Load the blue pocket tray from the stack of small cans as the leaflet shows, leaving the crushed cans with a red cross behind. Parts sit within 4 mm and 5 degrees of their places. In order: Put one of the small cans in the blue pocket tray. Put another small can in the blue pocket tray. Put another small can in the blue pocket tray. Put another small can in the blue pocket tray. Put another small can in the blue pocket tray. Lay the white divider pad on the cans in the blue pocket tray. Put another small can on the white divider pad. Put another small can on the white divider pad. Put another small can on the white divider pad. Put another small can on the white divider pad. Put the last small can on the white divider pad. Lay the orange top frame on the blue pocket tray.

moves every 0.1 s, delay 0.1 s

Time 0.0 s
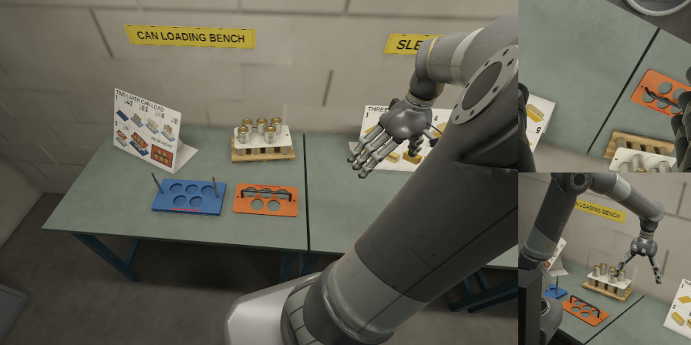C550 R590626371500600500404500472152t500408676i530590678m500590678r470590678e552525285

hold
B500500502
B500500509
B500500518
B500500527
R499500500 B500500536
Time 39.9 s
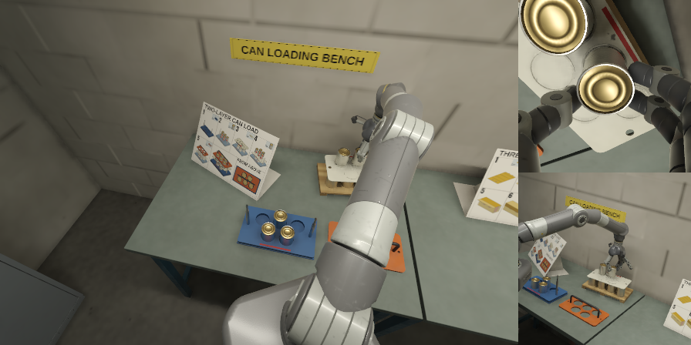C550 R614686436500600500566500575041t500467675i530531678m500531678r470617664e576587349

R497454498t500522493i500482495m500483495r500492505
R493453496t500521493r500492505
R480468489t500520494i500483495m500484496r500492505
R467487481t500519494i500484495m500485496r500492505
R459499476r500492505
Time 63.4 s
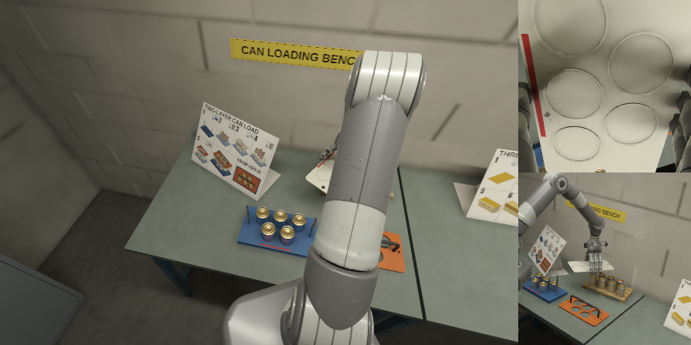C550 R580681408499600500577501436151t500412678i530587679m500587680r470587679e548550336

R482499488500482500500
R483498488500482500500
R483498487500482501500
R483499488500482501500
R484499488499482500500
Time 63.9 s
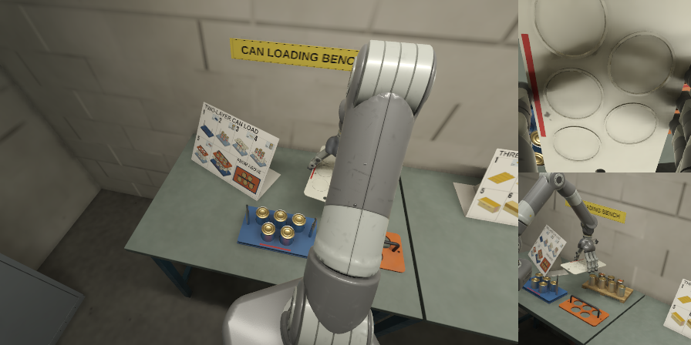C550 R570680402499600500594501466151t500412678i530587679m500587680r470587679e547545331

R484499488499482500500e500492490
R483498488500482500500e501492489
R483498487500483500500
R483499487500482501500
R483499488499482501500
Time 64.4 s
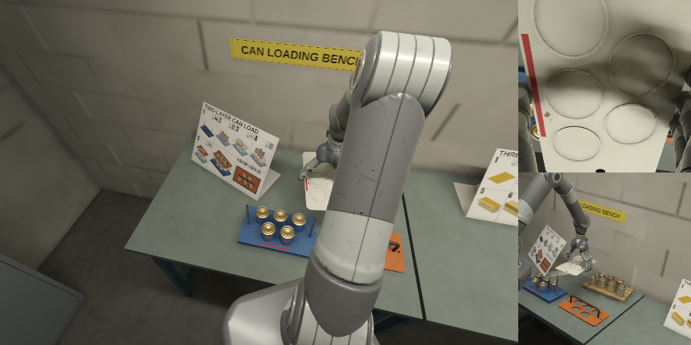C550 R561679395500600500600500501151t500412678i530587679m500587680r470587679e546541326

R484498488499482500500
R483498488500482500500
R482499488500482500500
R483499488500482500500
R483498488500482501500
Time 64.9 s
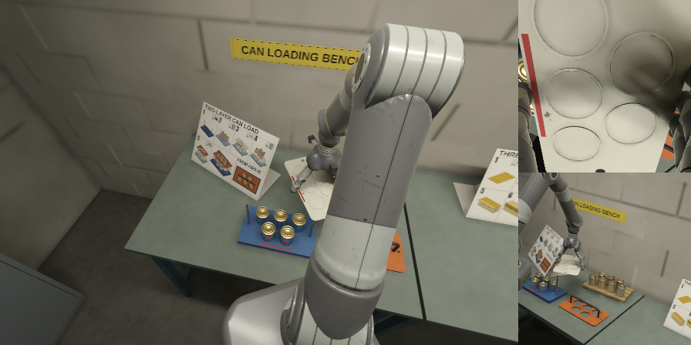C550 R552679388500600500593500536151t500412678i530587679m500587680r470587679e544537321

R483499487499482501500
R483499487499482500500
R483499488500482500500
R483498488500482500500
R484498488500482500500
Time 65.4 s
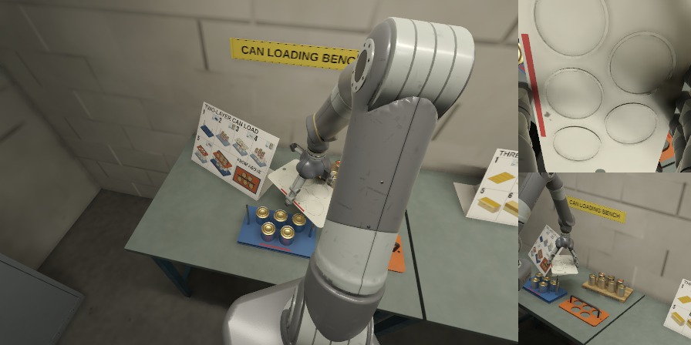C550 R542679382500600499575500566151t500412678i530587679m500587680r470587679e542534317

R483499487499482501500
R483499488499482500500
R483498488500482500500i500486504
R482498487500482500500
R480499485500482500500
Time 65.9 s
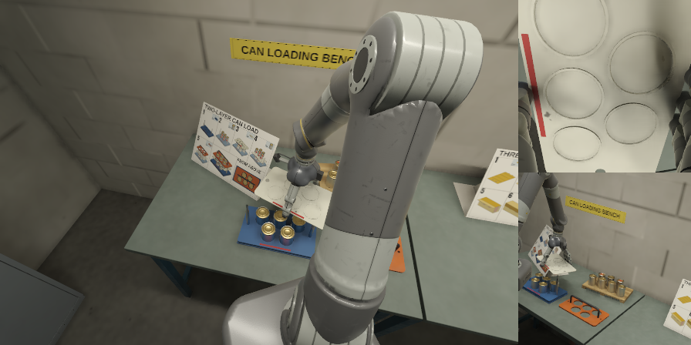C550 R533678375500600499548501588151t500412678i530587679m500587680r470587679e540532313

R478501484500483501500e498496494
R474510482500486501500e497500501
R474518481499490500500e494504509
R483514488499494500500
hold
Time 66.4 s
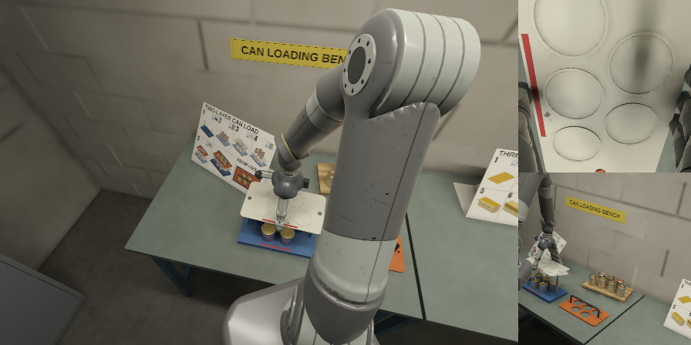C550 R520683365500600499523501597151t500412678i530587679m500587680r470587679e537532314

R501499499
hold
R500501500
R500505501
R502510501
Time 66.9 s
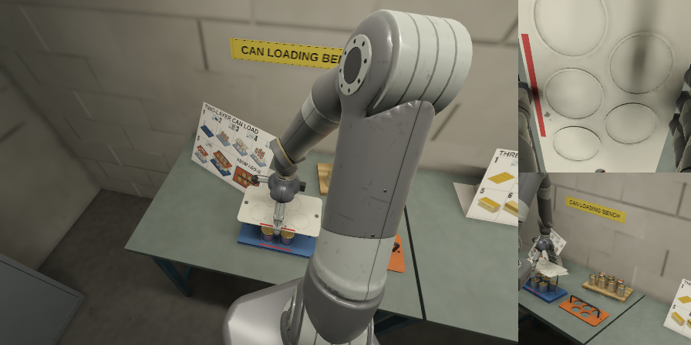C550 R520684365500600499523501597151t500412678i530587679m500587680r470587679e538533315

R502515501501500500500
R500517500
R499517499
R500516500
R501517500
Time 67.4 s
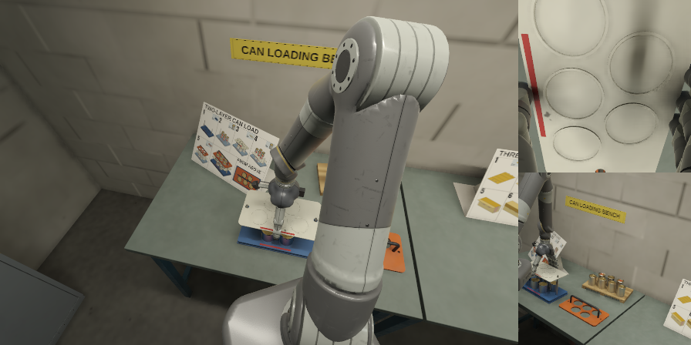C550 R520692365500600499523501597151t500412678i530587679m500587680r470587679e537537322

R500517500
R500515500
R500511500
R500506500
hold
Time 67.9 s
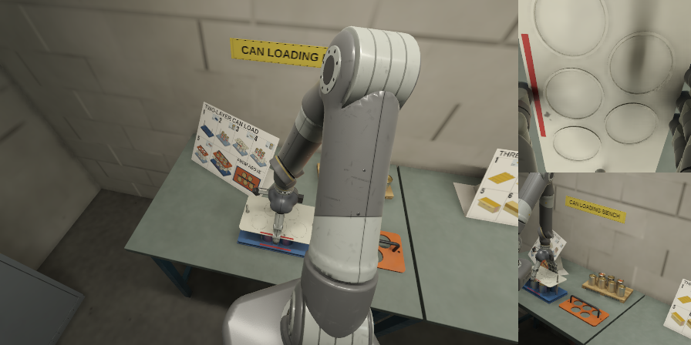C550 R520701365500600499523501597151t500412678i530587679m500587680r470587679e535541328

hold
R500499499
hold
hold
R500504500
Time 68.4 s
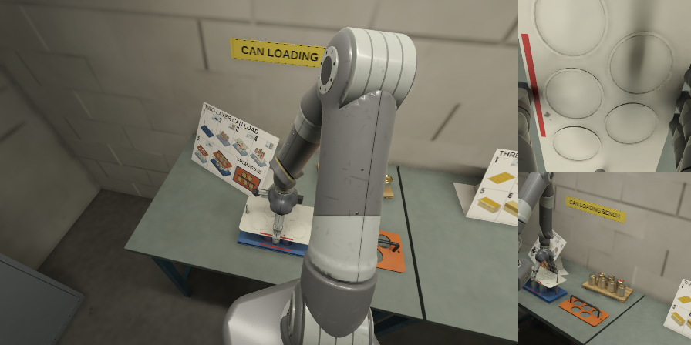C550 R520701365500600500523500597151t500412678i530587679m500587680r470587679e535541328

R500509500
R500512500
R500513500
R500512500
R500509500
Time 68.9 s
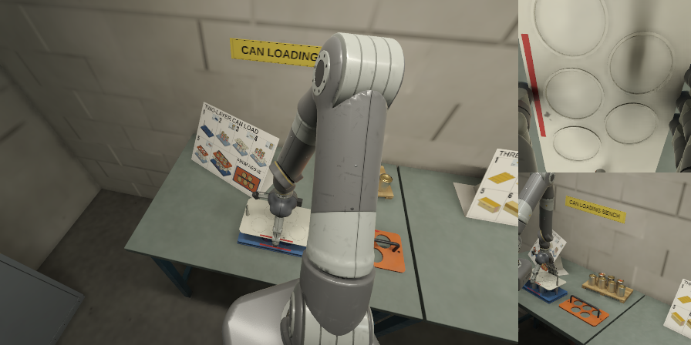C550 R520706365500600499523501597151t500412678i530587679m500587680r470587679e534545334

R500505500
hold
hold
Rt500520506m500489503r500494502
Rt500515505i500491503m500492502r500504498
R500500500t500505502i500498501m500498501r500521490
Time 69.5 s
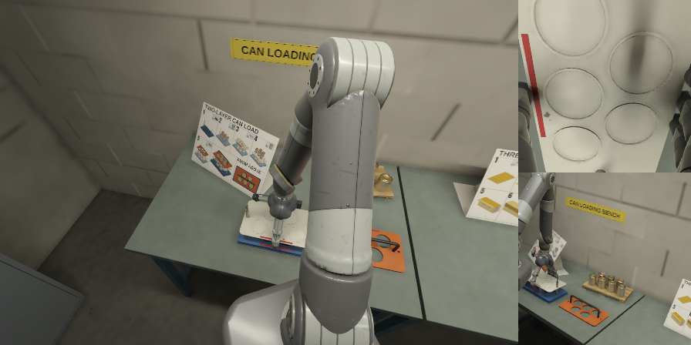C550 R520708365500600499523501597151t500412678i530586679m500587679r470587679e533546335

Rt500498499i500503499m500502499r500532482
Rt500495498i500503499m500503499r500527485
Rt500496498r500519487
Rr500510492
hold
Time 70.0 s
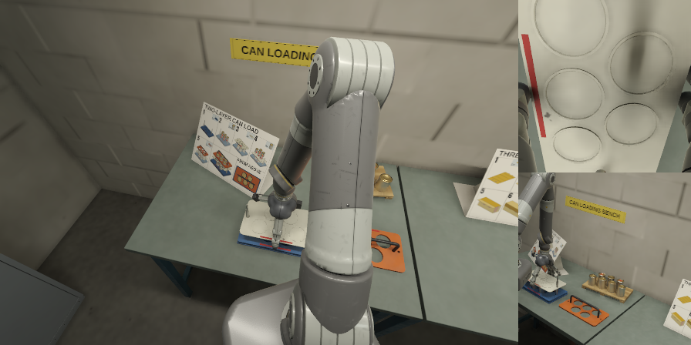C550 R520708365500600500523500597152t500408676i530590678m500590678r470621661e533546335

hold
R500493500
R501485500
R505475503
R510469507500502500500t500504500i500496500m500496500
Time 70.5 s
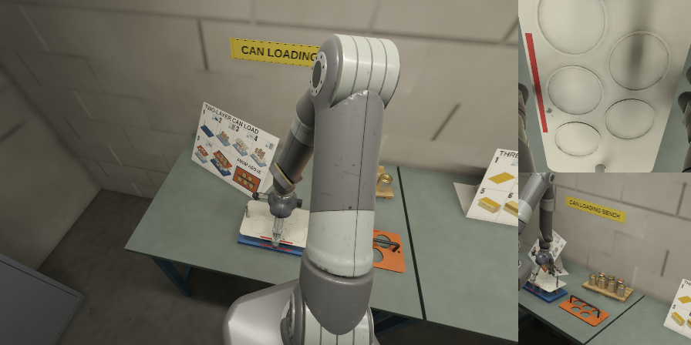C550 R520704366500600500522500597152t500408676i530590678m500590678r470624657e535542330

R518472513500508500500t500512500i500488500m500488500
R524481517499513500500t500512500
R524489518499516500500t500510499i500489499m500489499
R521493516500518500500t500508499i500489499m500489499e511501500
R518495513500518500500t500507500i500489500m500489500e508502501
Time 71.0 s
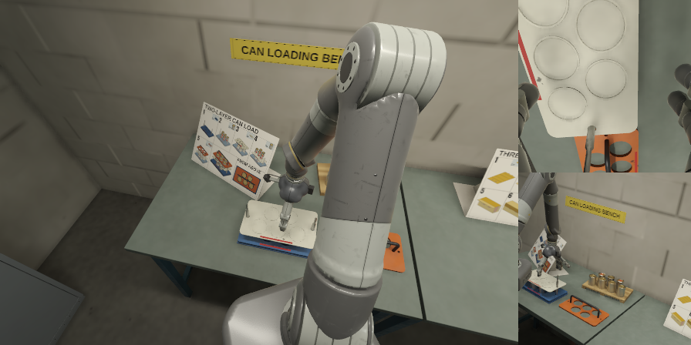C550 R531692373500600499542500591132t500421676i530576678m500576678r470624657e542539324

R517496512500518500500t500506500i500488500m500488500e504502501
R515496511500518500500t500507500i500487500m500487500e502502501
R515496512500518500500t500507500i500488500m500488500
R516496511500518500500t500508500i500488500m500488500
R516496511500518500500t500509499i500488500m500488500
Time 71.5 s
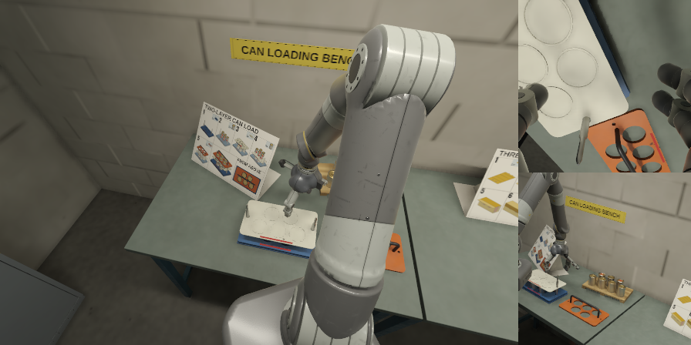C550 R540690380500600499571501570104t500430676i530557678m500558678r470624657e544540325

R516496512501518499500t500510499i500488500m500488500
R516496512501517499500t500510500i500495500m500495500
R516495511500517500500t500511500i500495500m500495500
R516495511500518500500t500511500i500496500m500496500
R516496512500518500500t500511500
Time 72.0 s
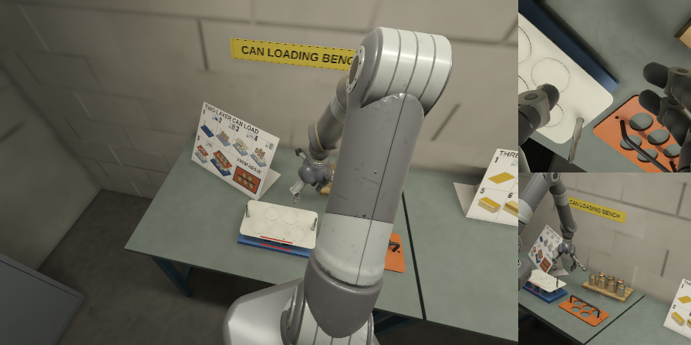C550 R549688386500600500591501542079t500443676i530546678m500546678r470624657e545541326

R515496512500517500500t500501500i500499500m500499500
R516496512500518500500t500506500i500494500m500493500r500499501
R516496512501518499500t500503500i500499500m500499500r500500499
R516496511500518499500t500505500
R516496511500517500500i500499500m500500499r500501499
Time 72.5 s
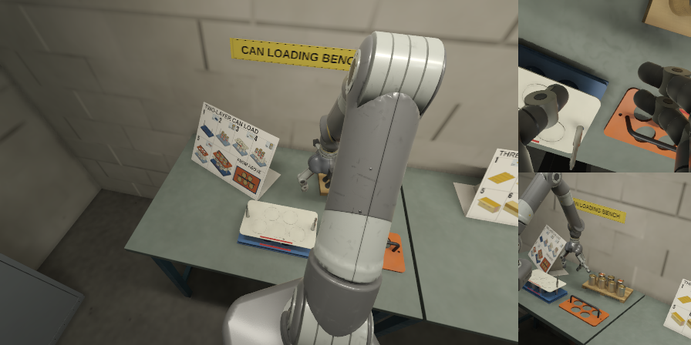C550 R558685393500600500600500509066t500451676i530541678m500541678r470623659e544543329

R516496512501517500500t500510499i500493499m500493499r500500499
R516496511500518500500t500503500i500501500m500501500r500505496e504504504
R515495511500518500500t500501500
R516495512500518499500r500503497
R516496512500518499500r500504496
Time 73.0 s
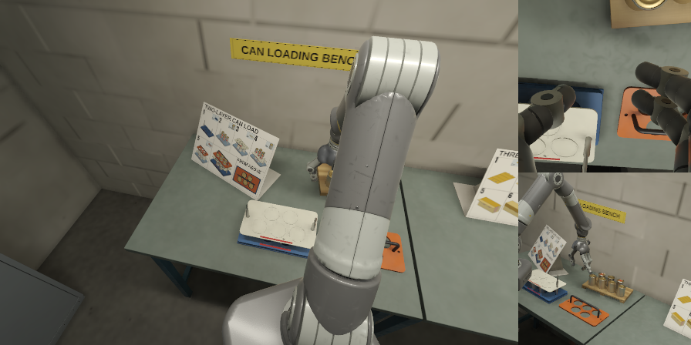C550 R567683399500600500597500474061t500456676i530541678m500541678r470622660e546545332

R515497512500517500500
R516496511501517500500
R517495511501518500500
R516495511500518500500
R516496512500518500500
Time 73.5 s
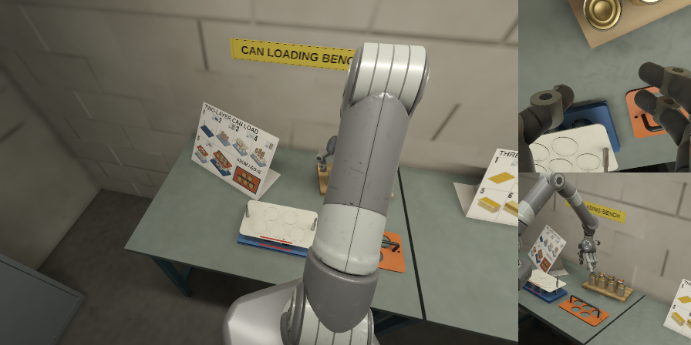C550 R575681406500600500582500443063t500456676i530542678m500542678r470621660e546549336

R515497512500518499500
R515496511500517499500
R516495511500517500500
R516496512500518500500
R516496512500518500500
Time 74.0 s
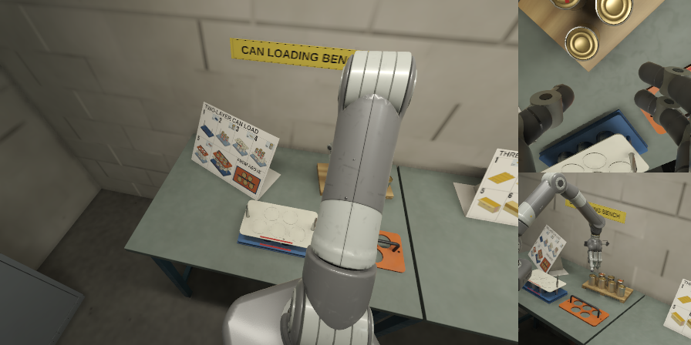C550 R584678412500600500558500419063t500456676i530542678m500542678r470621660e547554340

R516496511500518500500e505509507
R516496511501518499500e505508506
R517496511501518499500
R515496512500517500500
R516496513500517500500
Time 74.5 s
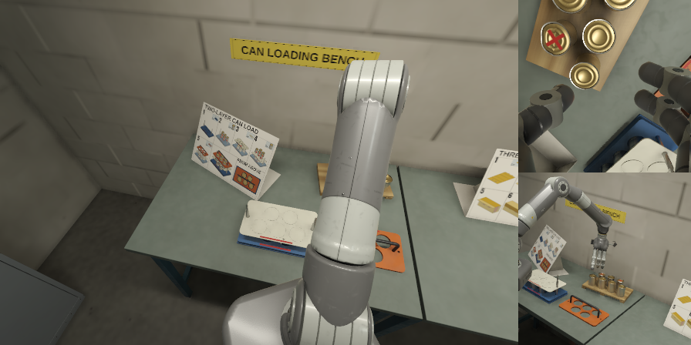C550 R593676418500600500527500404063t500456676i530542678m500542678r470621660e549560345

R519495514500518500500
R522496515500517500500
R525505518500514499500
R526514519501510499500
R517512512501505500500
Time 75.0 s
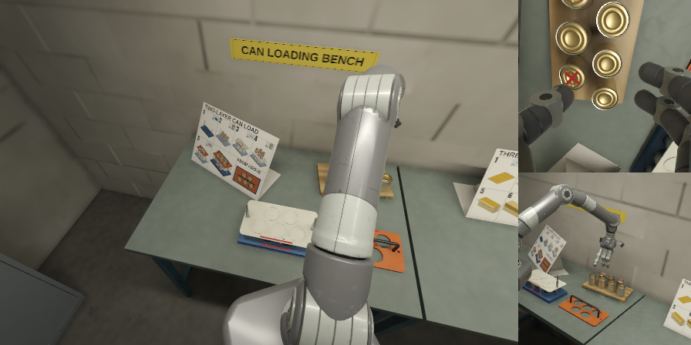C550 R605676427500600499497499400063t500456676i530542678m500542678r470621660e555573352

R506504504
hold
hold
R495503499
R490505497500498500500
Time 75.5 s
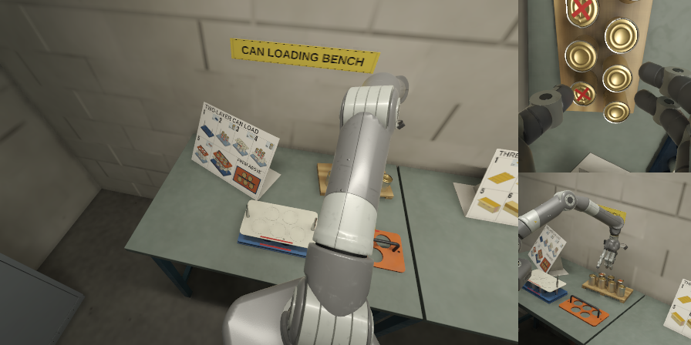C550 R607679429500600500494500400063t500456676i530542678m500542678r470621660e555574352

R482506495500493500500
R477509494500488500500
R475511493500485500500
R476511493500485500500
R474511493500485500500
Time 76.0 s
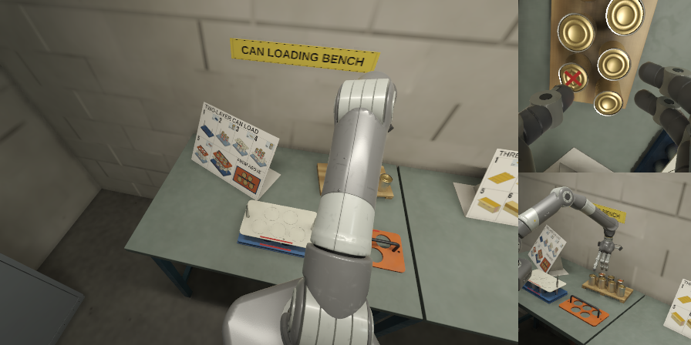C550 R597683426500600500513500401063t500456676i530542678m500542678r470621660e550569351

R474511493500485500500
R475512493500484500500
R477513493500485500500e497493496
R480516494500487500500
R484519495500490500500
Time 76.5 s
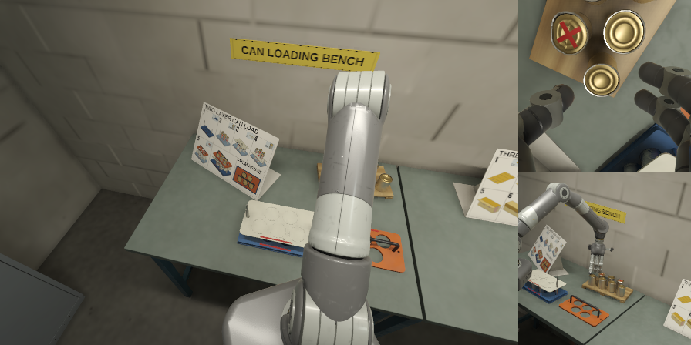C550 R583690422500600500541500409063t500456676i530542678m500542678r470621660e547565349

R489518497500494501500
R495513499
R499506499500500500500
hold
hold
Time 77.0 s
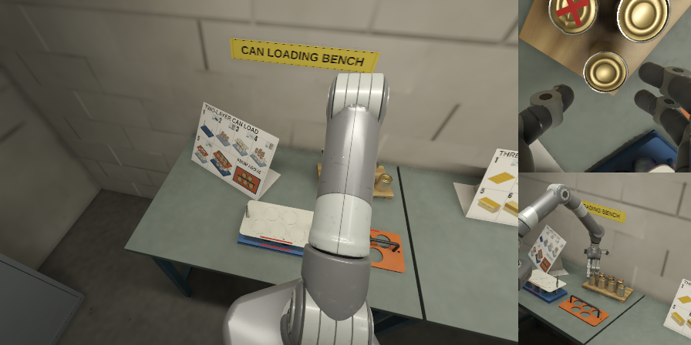C550 R579697421500600500548500412063t500456676i530542678m500542678r470621660e546567350

R500500500
R501501500
R501505500
R501511500
R500519500
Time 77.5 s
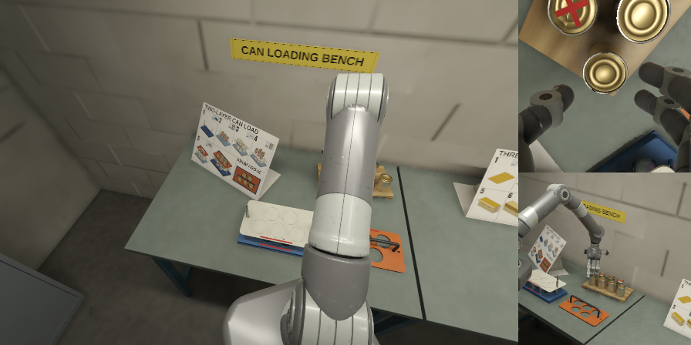C550 R579699421500600500548500412063t500456676i530542678m500542678r470621660e547569351

R500523500t500503500i500497500m500497500r500504496
R500519500t500505500i500496500m500496500r500503497
R500512500t500503500i500497500m500497500r500504496
R500506500t500510500i500490500m500490500
R500503499t500505500i500496500m500497500r500504496
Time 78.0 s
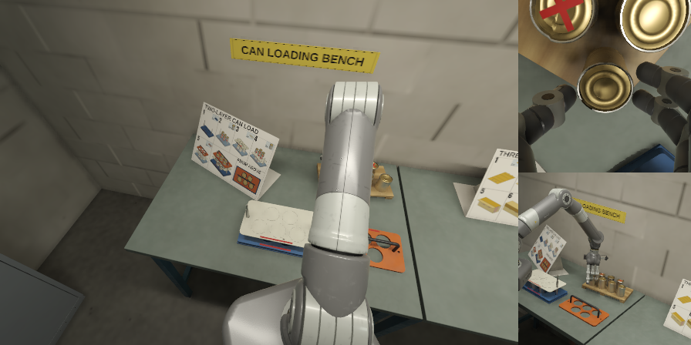C550 R579708421500600500548500412057t500459676i530539678m500539678r470620661e547574354

Rt500514497i500490498m500490498r500501499
R500500500t500505500i500495500m500495500r500505496
Rt500499500
Rt500507499i500494499m500495499r500504496
R500499500t500517495i500488497m500488497r500499501
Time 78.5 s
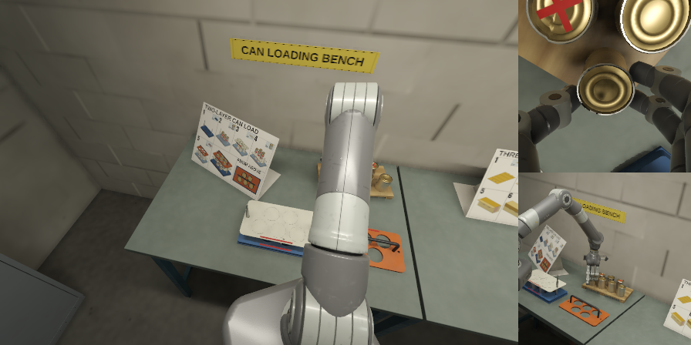C550 R580709421500600500548500412045t500464676i530532678m500532678r470622660e548574354

R500493500t500526491i500482494m500483494r500494505
R498485499m500483495r500493506
R492475493500499500500t500524492i500481494m500482495r500492506
R484470487500497500500t500523493i500482495r500493505
R474474479500492500500t500522493m500483495r500495503
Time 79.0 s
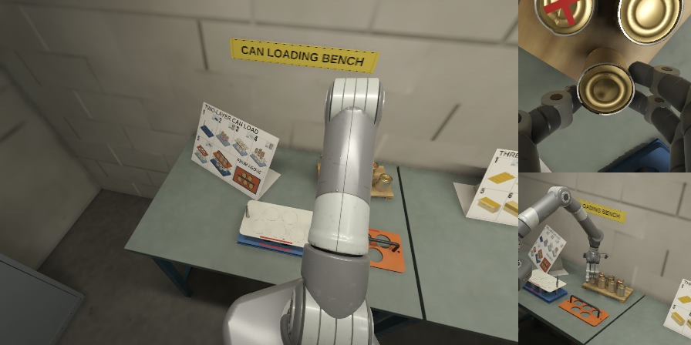C550 R577701419500600501549501413041t500467675i530531678m500531677r470611668e544565350

R466482473500486500500
R464487472499483500500r500501499e489472479
R466489473499482500500i500483495m500483496
R467490473499482500500t500521494r500505497
R467491473499482500500
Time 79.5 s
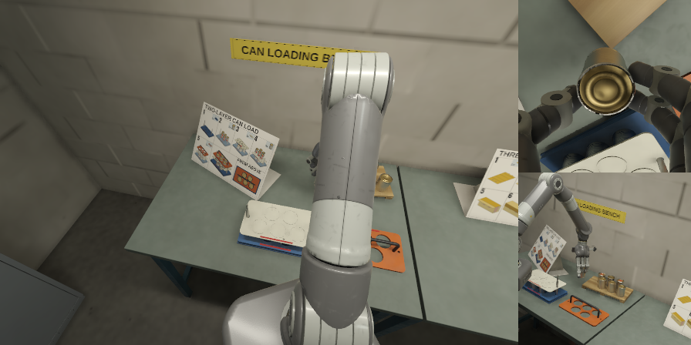C550 R559692405500600501571501430041t500467675i530531678m500531678r470603673e538550338

R467490473499482500500
R467490474500482500500
R468490474500482500500t500520494i500484496m500485496
R467491473499482501500
R467491473499482501500t500519494
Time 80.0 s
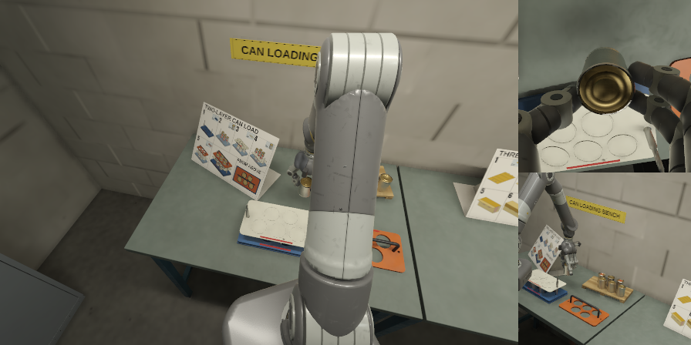C550 R541687390500600501591500459041t500467675i530531678m500531678r470608670e532540327

R467490474499482500500i500485496
R467490474499482500500t500519495m500486496e494487480
R467490473499482500500
R468490473500482500500
R467490473500482500500
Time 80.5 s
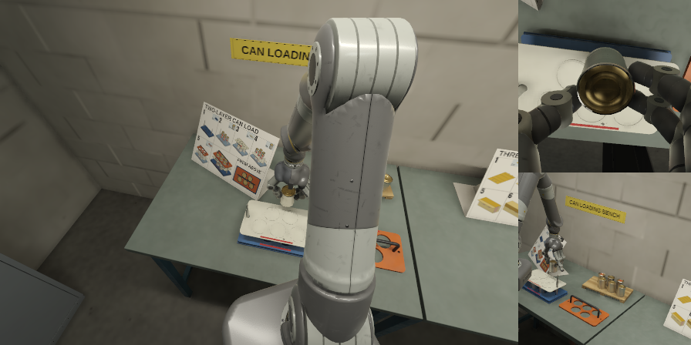C550 R523682376500600501600500492041t500467675i530531678m500531678r470608670e527533315

R466491473499482501500t500518495
R466492473499483501500t500517495i500486496m500487497
R466502473499487500500
R469511474500492500500
R481510485t500516495i500487496
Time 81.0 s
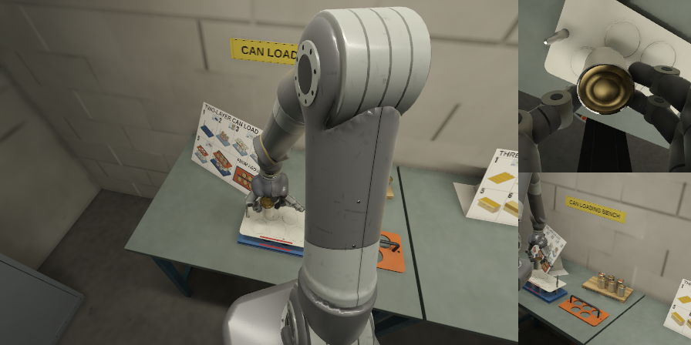C550 R504680361500600500598500522041t500467676i530531678m500532678r470608670e521529308

R494503495499499501500
hold
hold
R500506500501501500500
R500514499
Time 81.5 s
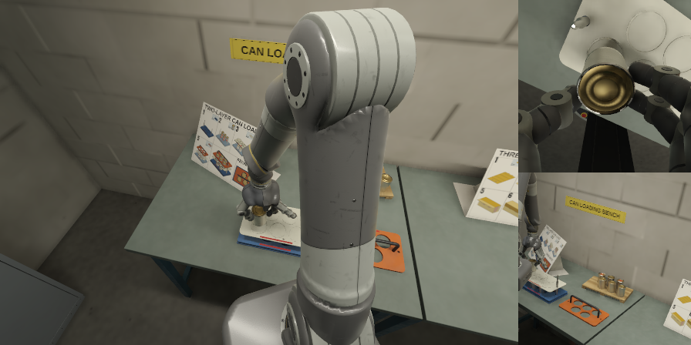C550 R501682358499600500597501524041t500467676i530531678m500532678r470608670e521530309

R500522499501500499500
R500525500502500499500
R500522499
R501515499t500513497i500490498m500490498
R501508500t500504499i500496499m500497499
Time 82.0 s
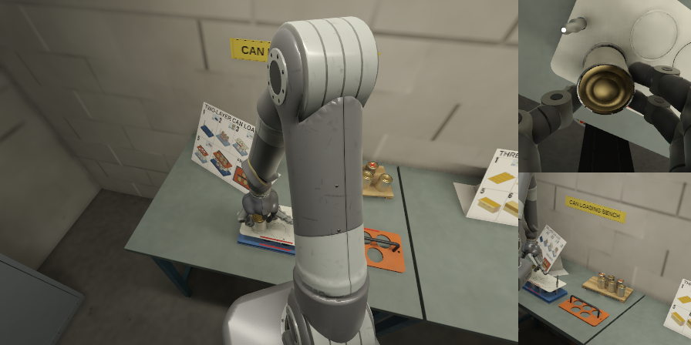C550 R502694358500600502597499523041t500467676i530531678m500532678r470608670e517535319

R500503500t500499500i500501500m500501500
Rt500498500i500502500m500502500
Rt500497500i500503500m500503500
Rt500496500i500504500m500504500
Rt500489500i500510500m500510500r500508494
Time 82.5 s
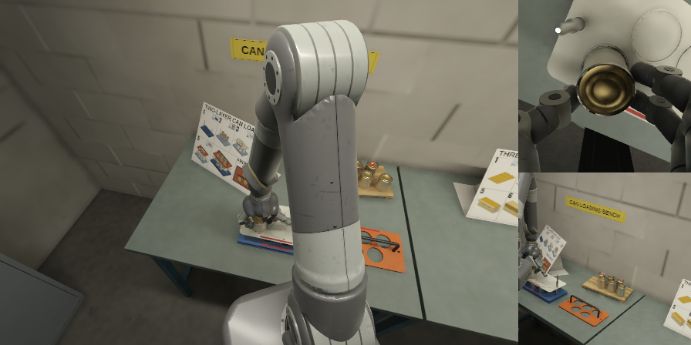C550 R502696358500600502597499523047t500464676i530535678m500534678r470608670e516536319

Rt500491500i500508500m500508500r500507495
Ri500505500r500513490
Rm500502500
R500497500t500499500r500509492
R500490500r500505495
